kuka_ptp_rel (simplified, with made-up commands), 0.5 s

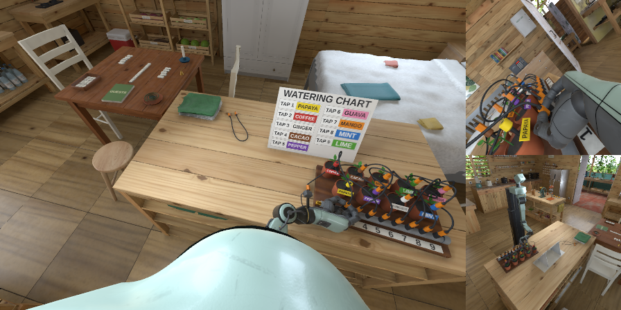R joints 19 -9 106 -75 -58 159, 488 -338 892, 78 -59 -19, -60 -80 0, 0, tips 24 43 128, 26 67 131, 8 54 76, -14 51 68. Torso joints 602. Base. Camera 102 19 1575, 59 15 -79, 25 -97 0

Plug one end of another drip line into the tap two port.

PTP_REL {A1 -0.01, A2 0.07, A3 -0.84, A4 -0.45, A5 0.18, A6 0.86}
